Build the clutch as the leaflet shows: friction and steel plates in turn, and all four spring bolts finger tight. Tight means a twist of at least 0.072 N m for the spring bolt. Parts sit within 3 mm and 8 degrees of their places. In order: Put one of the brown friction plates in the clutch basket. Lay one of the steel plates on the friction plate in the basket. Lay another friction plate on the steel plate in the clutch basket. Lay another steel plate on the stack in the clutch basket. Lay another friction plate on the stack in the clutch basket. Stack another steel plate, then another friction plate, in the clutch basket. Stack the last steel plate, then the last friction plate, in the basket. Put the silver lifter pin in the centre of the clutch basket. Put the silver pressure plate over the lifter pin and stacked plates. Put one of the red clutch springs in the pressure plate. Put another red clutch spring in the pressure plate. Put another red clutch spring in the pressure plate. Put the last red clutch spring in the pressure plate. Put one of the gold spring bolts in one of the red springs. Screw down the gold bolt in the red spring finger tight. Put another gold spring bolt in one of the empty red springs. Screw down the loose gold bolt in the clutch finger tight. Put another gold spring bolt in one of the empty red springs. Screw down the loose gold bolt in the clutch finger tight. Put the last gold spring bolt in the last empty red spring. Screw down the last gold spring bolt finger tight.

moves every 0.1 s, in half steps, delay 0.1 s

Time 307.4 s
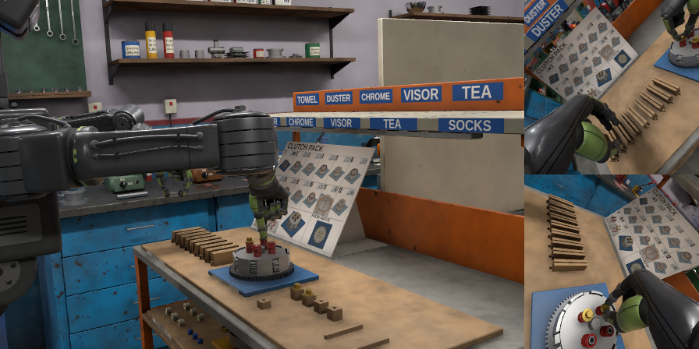C508 R497572543500600500531500595000t514536624i518556626m507544564r490541557l479540552e491515444 L441555602500600500403500476021t515471625i524435626m506436625r490459566l479461559e343515616

R500502497500592500500
R499502496500598500500
R497502497499602501500e487498585
R499502499497602500500
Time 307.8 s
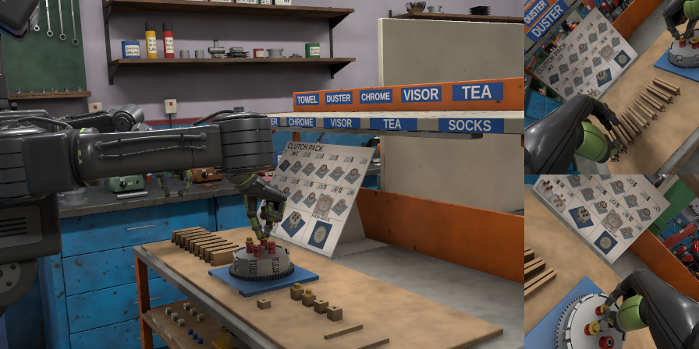C508 R497572543500600501584500554000t514536625i518556626m507545563r490542556l479541551e490515453 L441555602500600500403500476021t515471625i524435626m506436625r490459566l479461559e343515616

R499502499497604500500
R497502497499602501500e470516593
R497502497499602501500e461494590 Le500498500
R497502497497602500500t506519493r500501499l500501500e455482589
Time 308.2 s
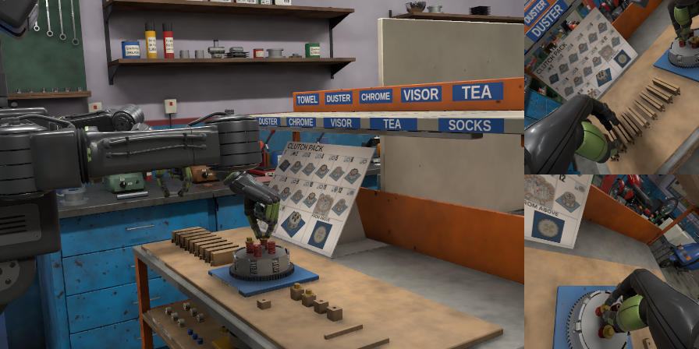C508 R497572543500600501598500481000t514536625i518555626m507545563r490542556l478541551e485516472 L441555602500600500403500476021t515471625i524435626m506436625r490459566l479461559e343514616

R497502497497602500500e453500584
R499502499499602501500e450514575
R497502497500600503500e446502574 Le500500500
R497502497500586503500
